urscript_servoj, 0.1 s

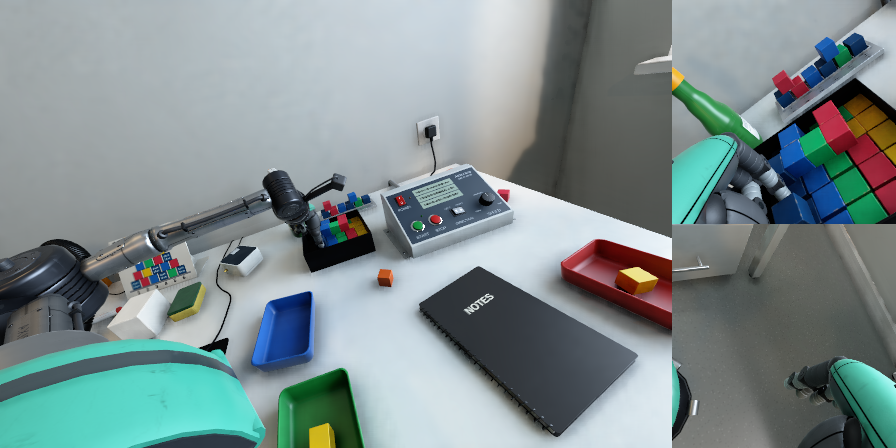R joints 51 109 -111 140 -17 -32 97, 168 -340 517, -33 0 -94, 94 0 -33, 96, tips 15 -12 123, 21 106 124, 4 106 125, -13 107 122, -28 104 102. L joints 81 105 -58 122 56 -76 83, 486 521 806, 8 5 -100, -54 -83 -9, 10, tips 15 -29 124, 15 -65 125, 7 -43 69, -10 -40 61, -21 -40 54. Torso joints 77. Base. Head 48 15. Camera 233 69 1116, 50 72 -48, 69 -67 -28
servoj([0.8881, 1.9091, -1.9435, 2.4518, -0.2929, -0.5603, 1.6975]) # right
rq_move(0) # right
set_thumb([0.015, -0.012, 0.123]) # right
set_index([0.021, 0.106, 0.124]) # right
set_middle([0.004, 0.106, 0.125]) # right
set_ring([-0.013, 0.107, 0.122]) # right
set_little([-0.028, 0.104, 0.102]) # right
servoj([1.4070, 1.8291, -1.0205, 2.1245, 0.9732, -1.3331, 1.4436]) # left
rq_move(228) # left
set_thumb([0.015, -0.029, 0.124]) # left
set_index([0.015, -0.065, 0.125]) # left
set_middle([0.007, -0.043, 0.069]) # left
set_ring([-0.010, -0.040, 0.061]) # left
set_little([-0.021, -0.040, 0.054]) # left
set_torso([0.077])
set_base([0.000, 0.000, 0.0000])
set_head([0.8363, 0.2615])

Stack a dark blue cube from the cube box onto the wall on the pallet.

servoj([1.4211, 1.8264, -0.9894, 2.1205, 0.9988, -1.3650, 1.4181]) # left
rq_move(255) # left
set_thumb([0.016, -0.042, 0.121]) # left
set_index([0.017, -0.052, 0.121]) # left
set_middle([0.007, -0.043, 0.067]) # left
set_ring([-0.010, -0.041, 0.059]) # left
set_little([-0.021, -0.040, 0.053]) # left
set_base([0.000, 0.000, 0.0003])
set_head([0.8348, 0.2635])
